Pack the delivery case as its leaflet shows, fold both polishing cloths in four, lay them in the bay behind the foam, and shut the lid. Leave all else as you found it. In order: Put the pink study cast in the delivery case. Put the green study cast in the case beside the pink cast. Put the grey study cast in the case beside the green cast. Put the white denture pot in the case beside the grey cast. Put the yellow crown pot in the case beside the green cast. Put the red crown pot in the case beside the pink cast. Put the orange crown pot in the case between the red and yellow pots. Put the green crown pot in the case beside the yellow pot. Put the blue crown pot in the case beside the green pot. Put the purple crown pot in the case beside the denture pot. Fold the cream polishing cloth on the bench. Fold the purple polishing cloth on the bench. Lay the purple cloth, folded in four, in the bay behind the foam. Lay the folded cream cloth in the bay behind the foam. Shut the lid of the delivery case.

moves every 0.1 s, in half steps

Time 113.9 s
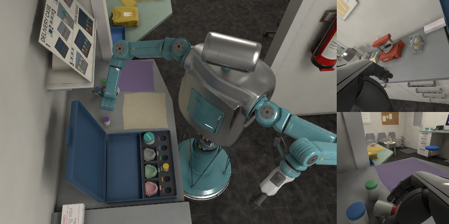C557 R425858509450574544566500575030t515524624i521568625m504570625e454782518 L590760333500600500571500570096t515512623i521394624m504394625e668747368

Rt500501500i500499500m499500500
Rt500501500i500499500m500500501
Rt500508498i499495499m500498499
Rt501516496i499489497m500495498
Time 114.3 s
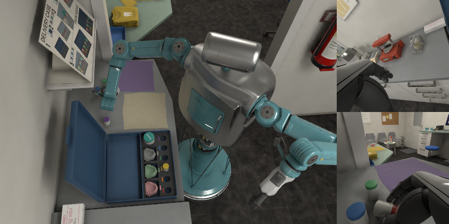C557 R425858509450574544566500575025t515527624i521565625m504568625e454782518 L590760333500600500571500570096t515512623i521394624m504394625e668747368

Rt501516496m500495498
Rt501514496
Rt501512497i500491498
Rt501510497i500492498
Rt500509498i500493498m500496499
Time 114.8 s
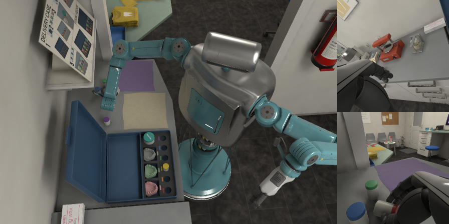C557 R425858509450574544566500575023t515528624i521564625m504568625e454782518 L590760333500600500571500570096t515512623i521394624m504394625e668747368

Rt500508498i500495498m500497499
Rt500507499
Ri499496499m501498500
hold
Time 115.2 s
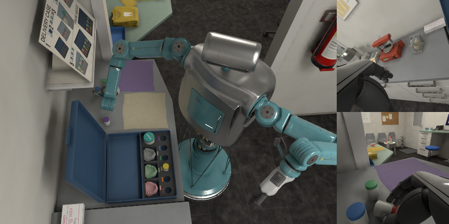C557 R425858509450574544566500575023t515527624i521564625m504567625e454782518 L590760333500600500571500570096t515512623i521394624m504394625e668747368

Rt500507498
Rt500505498i500496499m500498499
Rt500504499i500497499
hold
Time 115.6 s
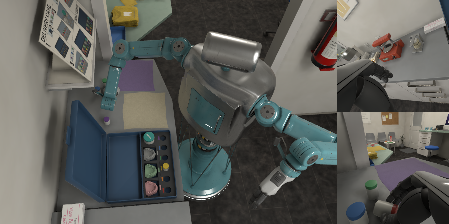C557 R425858509450574544566500575024t515527624i521565625m504568625e454782518 L590760333500600500571500570096t515512623i521394624m504394625e668747368

Rt500507499i500495499
Rt500511497i500493498m500497499
hold
Rt500509498i500494499
